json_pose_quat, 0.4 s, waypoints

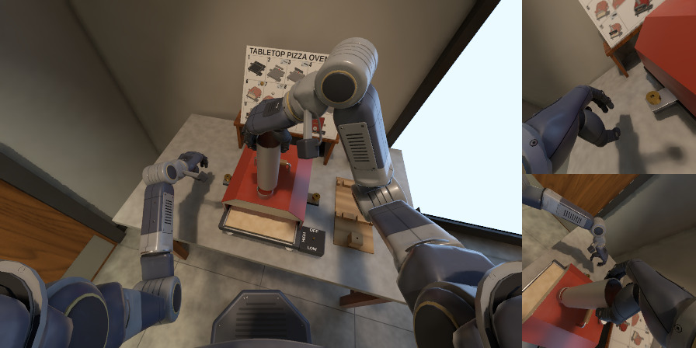R 441 -14 424, 25 -7 -96, 26 97 0, 51, tips 15 9 124, 24 76 125, 6 75 125, -10 42 56, -22 41 51. L 578 232 143, 20 -4 -98, -96 17 -21, 39, tips 15 -20 124, 24 -74 125, 6 -74 125, -10 -41 66, -21 -39 59. Base. Head 0 53. Camera 108 0 762, 59 0 -80, 0 -100 0
{"right": {"position": [0.441, -0.014, 0.424], "rotation": [0.132, 0.130, 0.983, -0.019], "gripper": 0.051, "thumb": [0.015, 0.009, 0.124], "index": [0.024, 0.076, 0.125], "middle": [0.006, 0.075, 0.125], "ring": [-0.010, 0.042, 0.056], "little": [-0.022, 0.041, 0.051]}, "left": {"position": [0.578, 0.232, 0.143], "rotation": [0.067, -0.639, 0.762, -0.081], "gripper": 0.039, "thumb": [0.015, -0.020, 0.124], "index": [0.024, -0.074, 0.125], "middle": [0.006, -0.074, 0.125], "ring": [-0.010, -0.041, 0.066], "little": [-0.021, -0.039, 0.059]}, "base": [0.000, 0.000, 0.000], "head": [0.001, 0.932]}

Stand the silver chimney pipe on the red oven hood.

{"right": {"position": [0.435, -0.010, 0.414], "rotation": [0.130, 0.124, 0.984, -0.017], "gripper": 0.037, "thumb": [0.017, 0.043, 0.118], "index": [0.022, 0.059, 0.122], "middle": [0.006, 0.059, 0.120], "ring": [-0.010, 0.042, 0.057], "little": [-0.021, 0.041, 0.052]}, "left": {"position": [0.578, 0.233, 0.143], "thumb": [0.016, -0.020, 0.124], "middle": [0.006, -0.073, 0.125]}, "head": [0.003, 0.931]}
